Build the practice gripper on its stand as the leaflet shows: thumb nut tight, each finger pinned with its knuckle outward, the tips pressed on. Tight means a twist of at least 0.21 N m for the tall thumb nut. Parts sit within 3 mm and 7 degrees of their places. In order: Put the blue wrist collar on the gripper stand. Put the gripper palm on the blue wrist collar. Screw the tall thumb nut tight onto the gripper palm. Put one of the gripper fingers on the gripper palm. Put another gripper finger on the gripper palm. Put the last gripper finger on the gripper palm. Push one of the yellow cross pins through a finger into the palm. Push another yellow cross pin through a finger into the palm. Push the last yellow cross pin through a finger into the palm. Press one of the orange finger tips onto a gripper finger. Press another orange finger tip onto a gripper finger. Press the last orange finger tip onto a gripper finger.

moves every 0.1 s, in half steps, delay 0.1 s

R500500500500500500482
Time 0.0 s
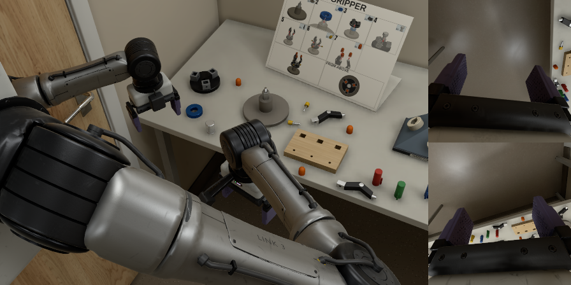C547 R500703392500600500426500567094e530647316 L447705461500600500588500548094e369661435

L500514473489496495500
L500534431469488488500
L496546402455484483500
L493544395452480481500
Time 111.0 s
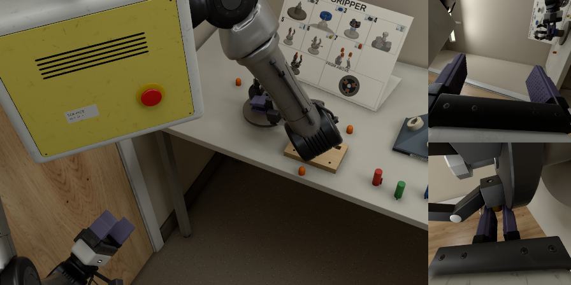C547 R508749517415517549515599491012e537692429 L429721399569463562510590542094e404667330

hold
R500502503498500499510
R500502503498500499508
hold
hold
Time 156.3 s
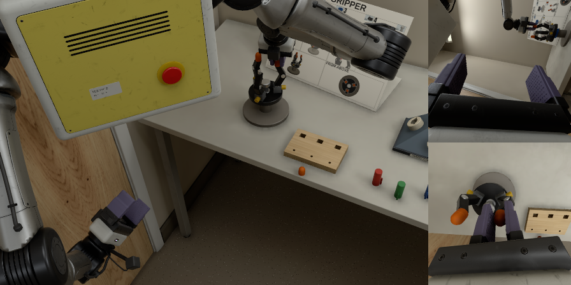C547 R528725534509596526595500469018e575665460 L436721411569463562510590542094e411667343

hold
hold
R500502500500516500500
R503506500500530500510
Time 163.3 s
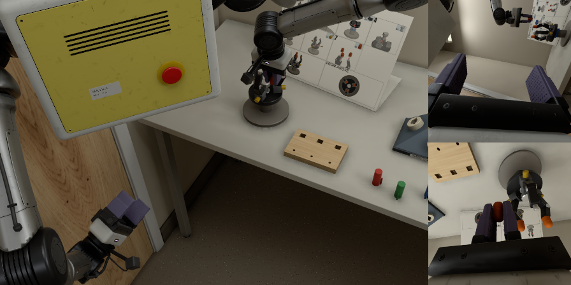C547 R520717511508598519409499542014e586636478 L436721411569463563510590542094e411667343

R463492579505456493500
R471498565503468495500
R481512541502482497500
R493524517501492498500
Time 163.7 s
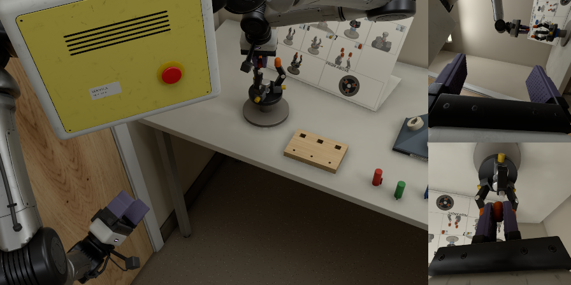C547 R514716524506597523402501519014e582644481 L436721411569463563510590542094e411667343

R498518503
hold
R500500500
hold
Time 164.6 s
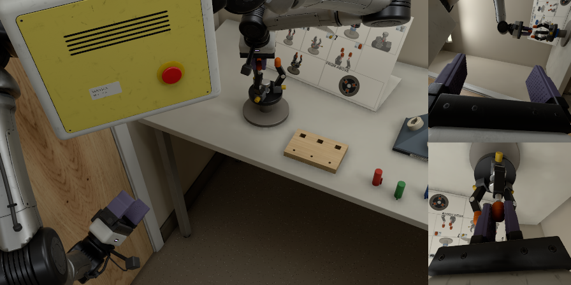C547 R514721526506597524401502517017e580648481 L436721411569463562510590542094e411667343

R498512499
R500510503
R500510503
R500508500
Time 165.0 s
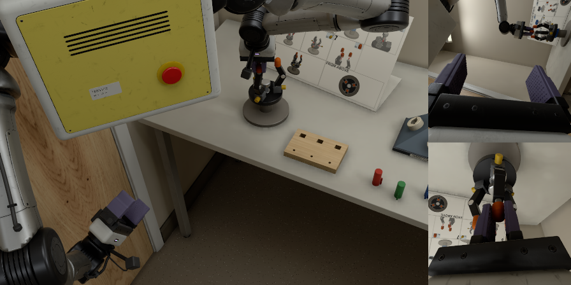C547 R514723526506597525401502517017e580650480 L436721411569463562510590542094e411667343

hold
hold
R500510500497500500500
R502514501496500502500
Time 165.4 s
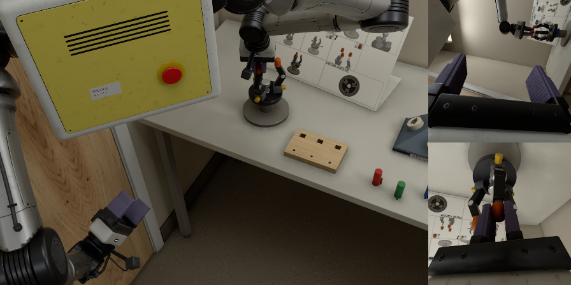C547 R514724526506597525401502517017e579650480 L436721411569463562510590542094e411667343

R502516504495500504500
R503520502
R502518501497500500500
hold
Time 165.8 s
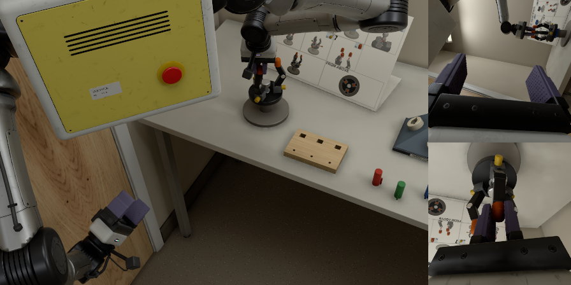C547 R514725527504597522401500517017e579651480 L437721411569463562510590542094e411667343

hold
hold
R500502497
R500496497
R501494498
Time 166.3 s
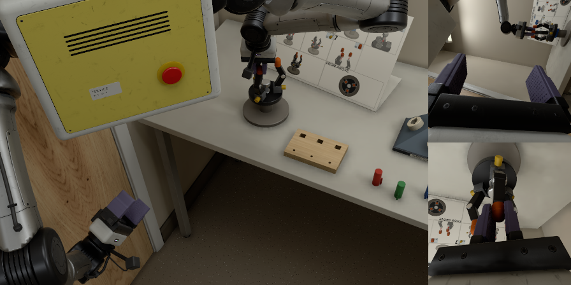C547 R514725526504598522401501517017e579650481 L436721411569463562510590542094e411667343

hold
hold
hold
R502502501500516500500
R502506501500530500510
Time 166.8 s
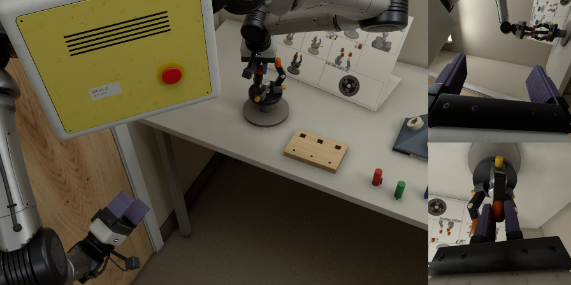C547 R514725526505598522402501518017e579651480 L436720411569463562510590542094e411667342

R501506498500522500508
hold
hold
hold
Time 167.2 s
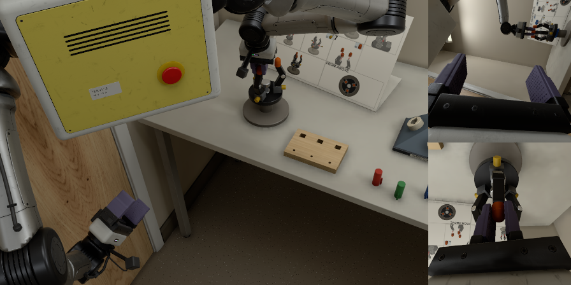C547 R514725526507598521405500531021e578652480 L436721411569463562510590542094e411667343

R500502500
R500498500
R500484497
R497468493500500500540
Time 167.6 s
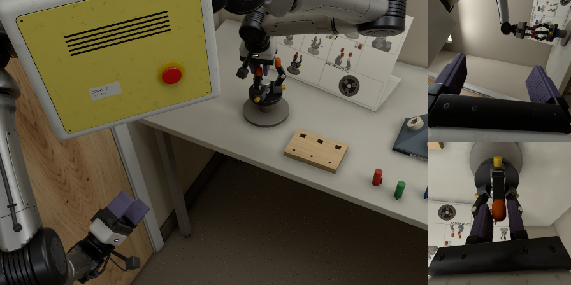C547 R514725526507598521405500531025e579652480 L436721411569463562510590542094e411667343

R497454490500500500540
R496444488500500500540
R497438480500500500540
R495440469500500500540
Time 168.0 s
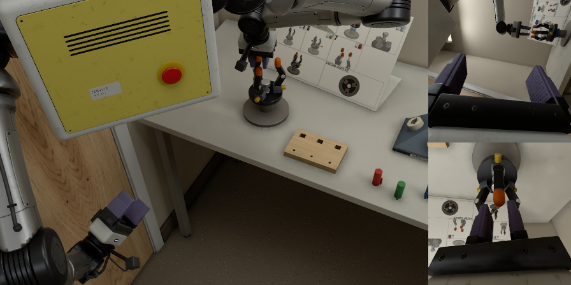C547 R514716524507598521405500531027e581647481 L436721411569463562510590542094e411667343

R494448457498500499540
R492456453498500499535
R495474469
R498492489
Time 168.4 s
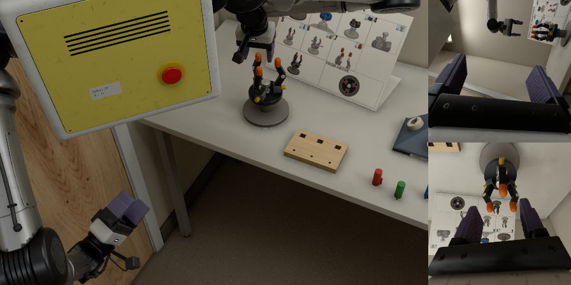C547 R512704515508598521405501531067e584638482 L436721411569463562510590542094e411667343

hold
hold
R502528526503488500460
R505552548507478497460
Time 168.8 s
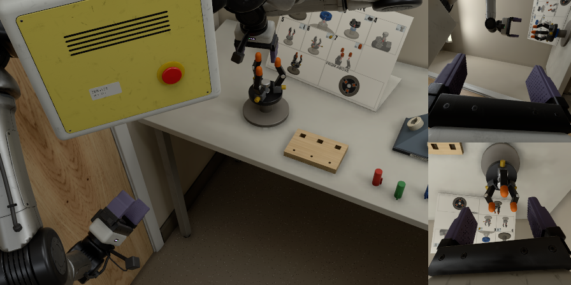C547 R512704515507598521405501530080e584639482 L436721411569463562510590542094e411667343

R503564544505480496460
R504562530502486497500
R502556518503494500460
R502546514502498501467
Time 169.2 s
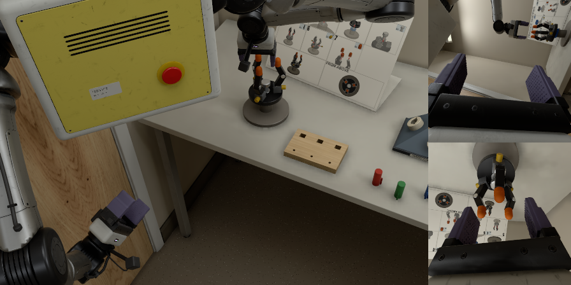C547 R513717523507597525401502517063e581647481 L436721411569463562510590542094e411667343

R503538510
R503530507e491524491
R500516503
hold
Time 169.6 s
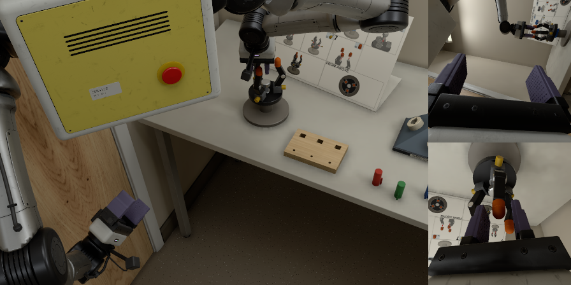C547 R513724525506597525401502517035e579651480 L436721411569463562510590542094e411667342

hold
R502500501500500500493
hold
hold
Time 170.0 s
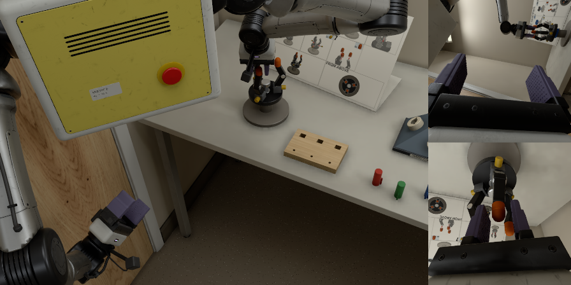C547 R513725525506597525401502517035e579652480 L436721411569463562510590542094e411667342

hold
R500500500500500500480
hold
hold
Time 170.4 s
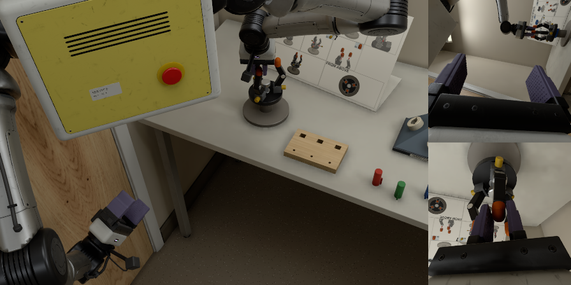C547 R513725525506597525401502517018e579652480 L436721411569463562510590542094e411667342

hold
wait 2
R502500504496500502500
R503500507492502504500
R504500505495514504500
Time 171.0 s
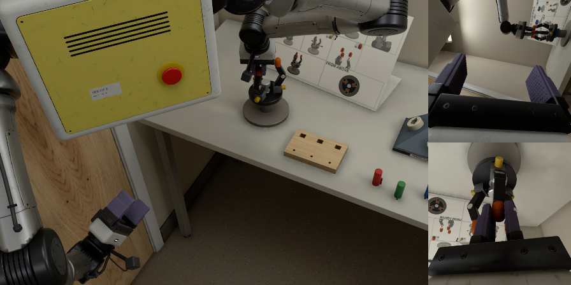C547 R514725526505597523401501517018e579651480 L436721411569463562510590542094e411667342

R502502501499524502500
R501502498500518500500
R500500500
hold
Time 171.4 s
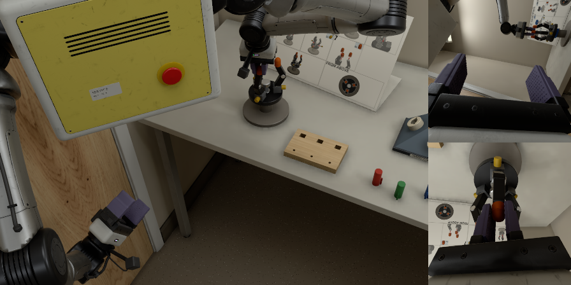C547 R514725526506598521404500528018e579652480 L436721411569463562510590542094e411667342

hold
R500500500500500500513
hold
hold
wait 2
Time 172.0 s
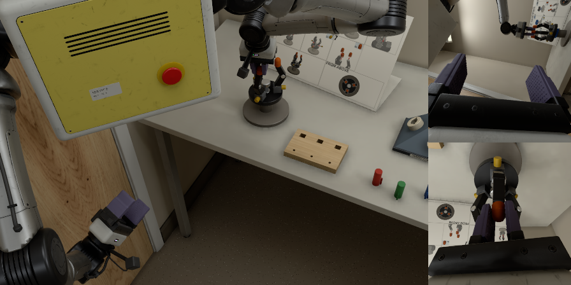C547 R514725526506598521404500528028e579652480 L436721411569463562510590542094e411667342

hold
hold
hold
R500482497500500500510
R499462492500500500540
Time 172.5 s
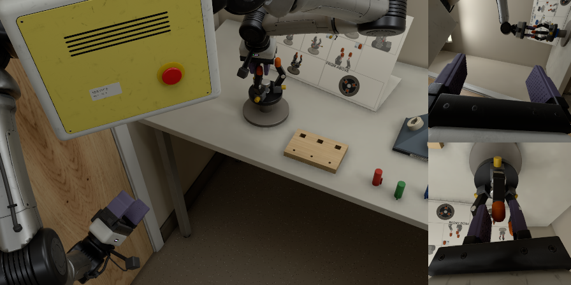C547 R514724526506598521404500529031e579652480 L436721411569463562510590542094e411667342

R497444490500500500540
R495434489500500500540
R497426490500500500537
R499424492
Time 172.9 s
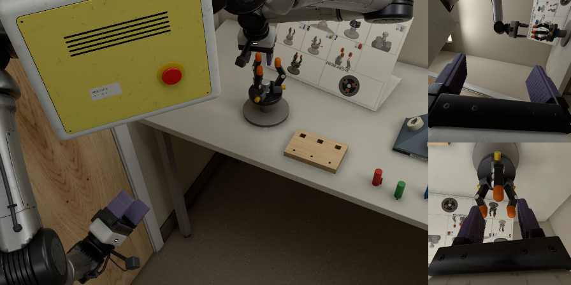C547 R513712524506598521404500528057e581646481 L436721411569463562510590542094e411667342

R499422494
R499428494
R500454497
hold
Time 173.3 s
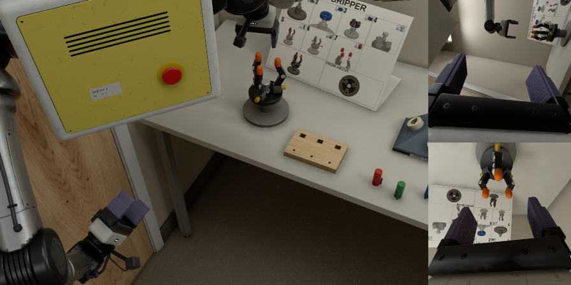C547 R513696523506598521404500529080e585635484 L436721411569463562510590542094e411667342

hold
hold
hold
hold
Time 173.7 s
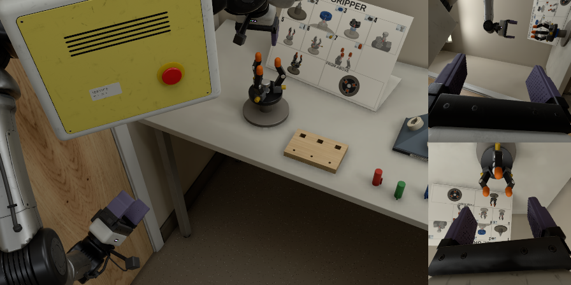C547 R513695523506598521404500529080e585634484 L436721411569463562510590542094e411667342

hold
hold
hold
hold
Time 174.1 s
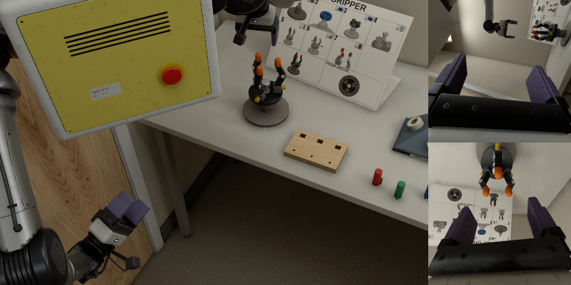C547 R513696523506598521404500529080e585634484 L436721411569463562510590542094e411667342

hold
hold
hold
hold
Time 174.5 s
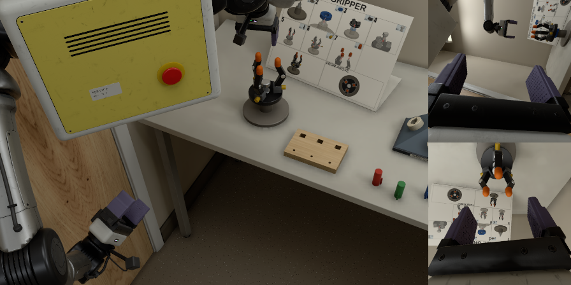C547 R513696523506598521404500529080e585634484 L436721411569463562510590542094e411667342

done
